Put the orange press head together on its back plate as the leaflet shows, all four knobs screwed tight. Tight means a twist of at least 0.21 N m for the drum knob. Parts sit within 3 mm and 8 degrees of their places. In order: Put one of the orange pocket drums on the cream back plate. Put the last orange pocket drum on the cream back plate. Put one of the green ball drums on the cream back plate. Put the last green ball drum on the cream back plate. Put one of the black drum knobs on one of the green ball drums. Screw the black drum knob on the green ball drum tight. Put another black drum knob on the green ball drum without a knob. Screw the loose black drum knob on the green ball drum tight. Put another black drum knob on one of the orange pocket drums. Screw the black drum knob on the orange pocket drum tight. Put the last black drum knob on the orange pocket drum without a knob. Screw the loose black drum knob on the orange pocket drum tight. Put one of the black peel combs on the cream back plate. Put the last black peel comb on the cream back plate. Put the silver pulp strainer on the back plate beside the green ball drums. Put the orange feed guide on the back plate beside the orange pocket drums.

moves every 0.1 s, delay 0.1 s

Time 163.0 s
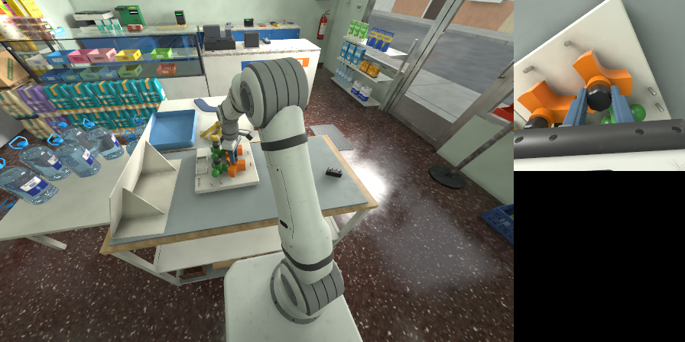C548 R474640394500600501465501406031e506532322

R499500500501546500500
R499500500501527500500
R499500500501510500500
hold
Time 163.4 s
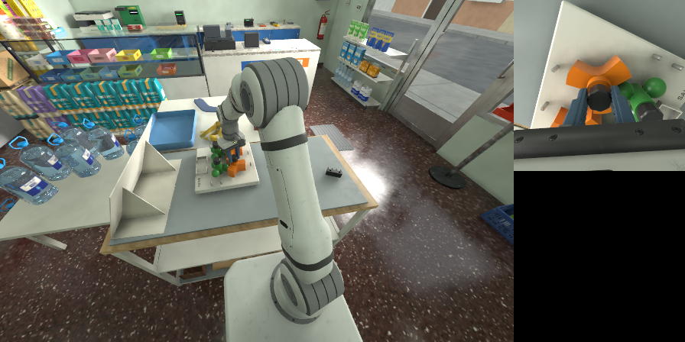C548 R474640394500600501422501437031e506532322

hold
R499500500500499500515
R500500500500499500510
hold
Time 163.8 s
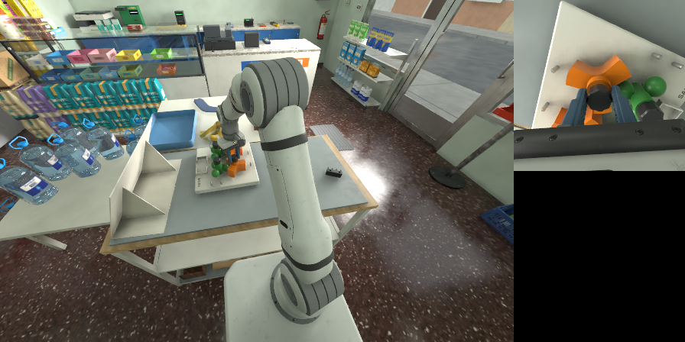C548 R474640394500600501422500438038e507532322

R500500500
R500500500500496500500
R500500500500475500500
R500500500500453500500
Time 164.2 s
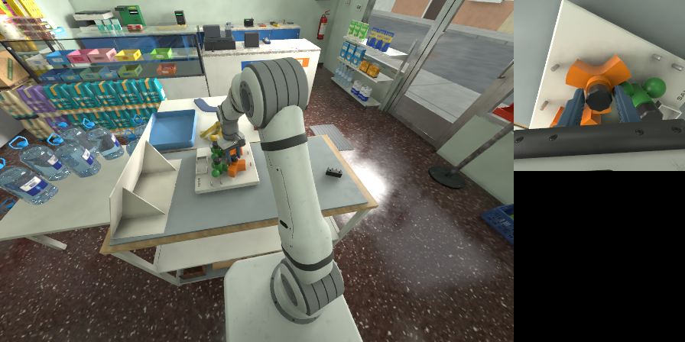C548 R474640394500600501426501433041e507532322

R500500500500442500500
R500500500500440500500
R500500500500439500500
R500499500500439500500
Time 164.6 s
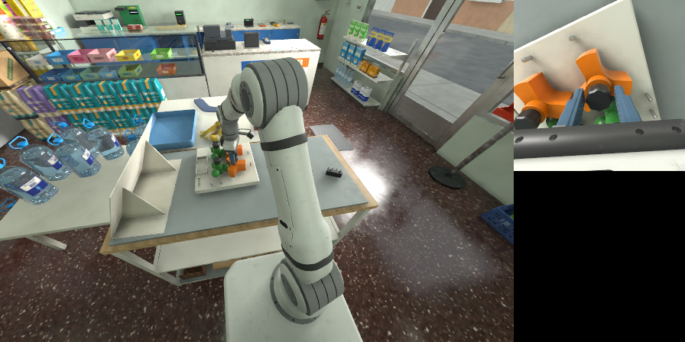C548 R474640394500600501500501400041e507532322

R500499500500439500500
R500500500500439500500
R501500500500439500500
R500500500500439500500
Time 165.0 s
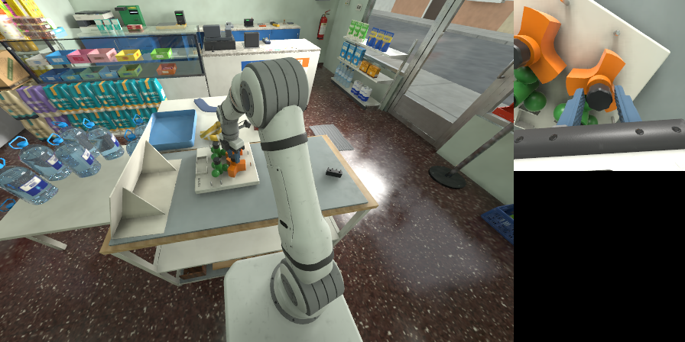C548 R474640394500600501578501438041e507532322

R500500500500439499500
R500500499500439499500
R500500499500440500500
R500499500500440500500
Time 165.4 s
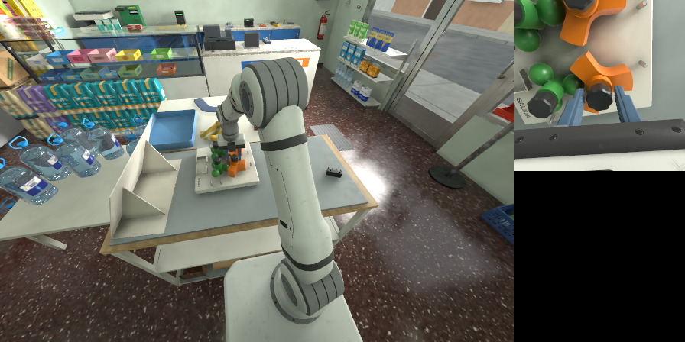C548 R474640394500600501598499522041e507532322

R500499500500439500500
R500500500500439500500
R500500500500439499500
R500500500500439499500
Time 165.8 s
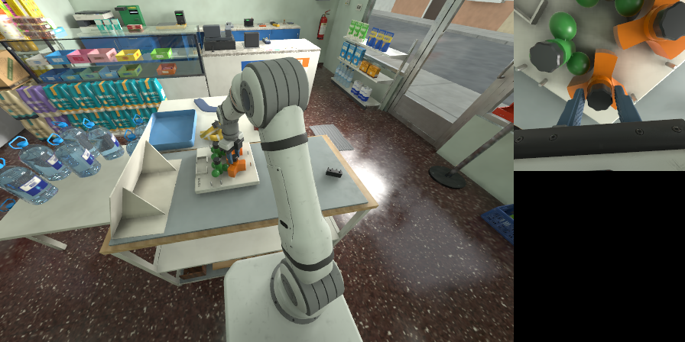C548 R474640394500600501545499589041e507531322

R500500500500439500500
R501500500500439500500
R501499500500439500500
R500499500500439500500
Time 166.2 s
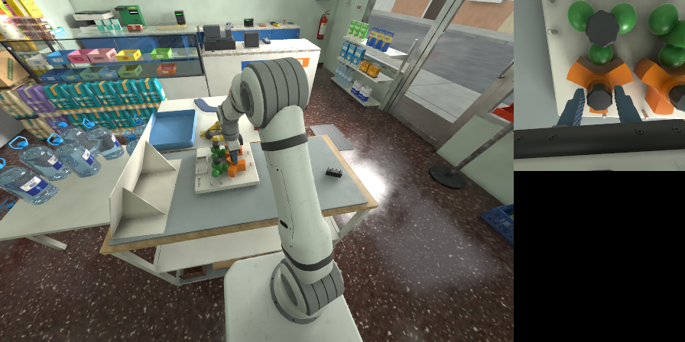C548 R474640394500600501458499591041e507532322

R500500500500440500500
R500500500500442500500
R500500499500455500500
R500500499500471500477
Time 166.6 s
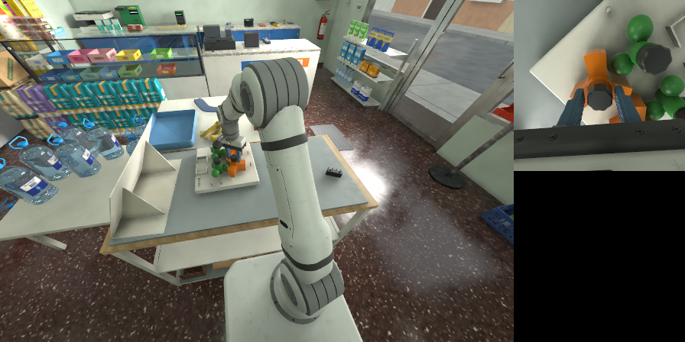C548 R474640394500600501404500529041e507532322

R500500500500486500500
hold
hold
hold
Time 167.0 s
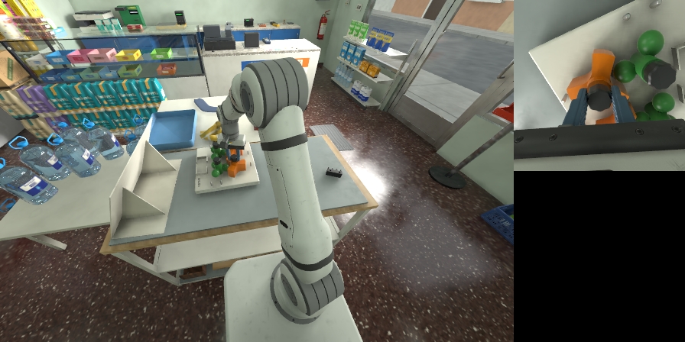C548 R474640394500600501401500511031e507532322

hold
R500500500500504500500
R500500500500525500500
R500500500500547500500
R500500500500558500500
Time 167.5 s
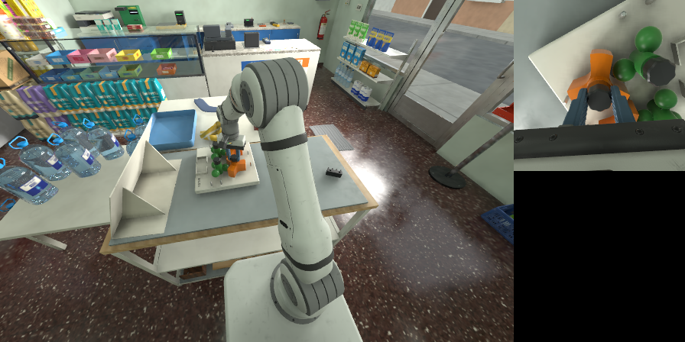C548 R474640394500600501403500525031e507532322

R500500500500560500500
R500500500500561500500
R501500500500561500500
R501500500500561500500
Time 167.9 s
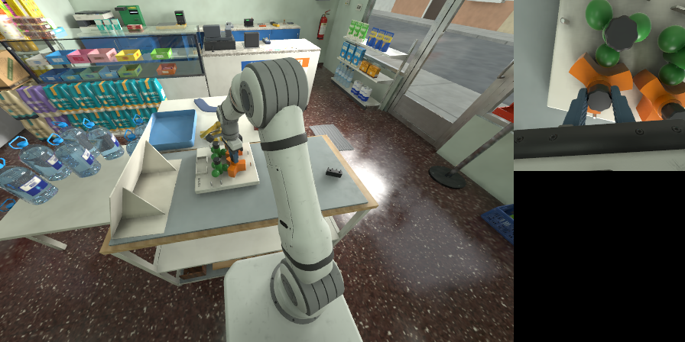C548 R474640394500600501456499590031e507532322

R501500500500561500500
R501500499500561500500
R501500499500561500500
R501500499500561500500
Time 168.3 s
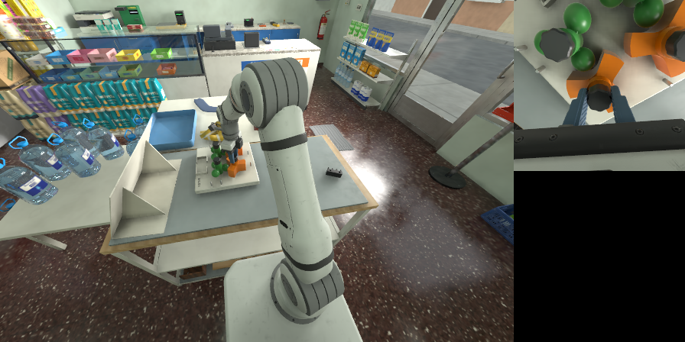C548 R474640394500600501542499591031e507532322

R501500499500561500500
R500500499500561500500
R500500499500561500500
R500500499500561500500
